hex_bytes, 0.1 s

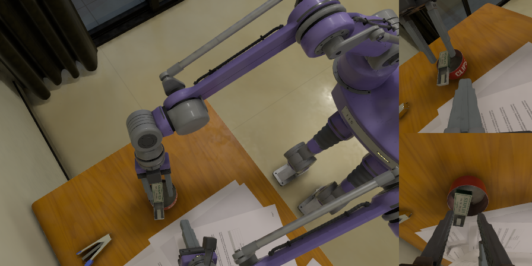R -102 921 173, 7 91 -40, 98 0 17, 42. L -34 919 91, -27 65 71, 95 28 12, 0. Camera 1746, 0 94 35, 100 0 0

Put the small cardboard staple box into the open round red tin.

8037E180D816801831789800800800800800800FFF
